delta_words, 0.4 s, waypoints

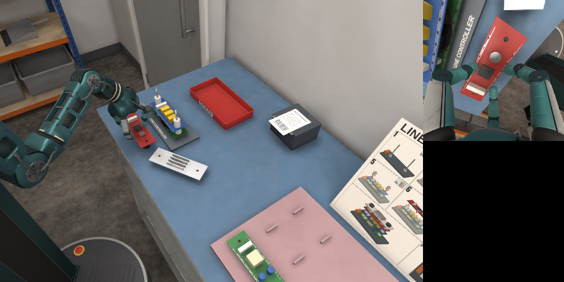R -270 738 729, 4 100 3, -83 5 -56, 53, tips 0 -41 153, 27 16 151, -27 16 151. Base. Camera 790, -1 74 67, 100 1 0

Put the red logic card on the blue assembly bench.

R left 1 down 26 tipright 1 close 15t500517496i489494496m510494497 B500500500
